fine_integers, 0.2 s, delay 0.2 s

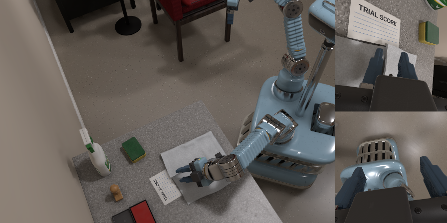R 424 -202 961, 0 0 -100, 0 -100 0, 94. L 396 703 967, 79 10 -61, 54 -58 61, 28. Camera 166 1154 2188, 26 -48 -84, -94 -34 -10
42447,-20182,96128,31403,-1,-20,9400,39614,70290,96688,22450,12298,11770,2843

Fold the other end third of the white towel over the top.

42434,-20201,96126,31412,1,-3,9400,36337,69305,97971,23323,13737,11577,2986
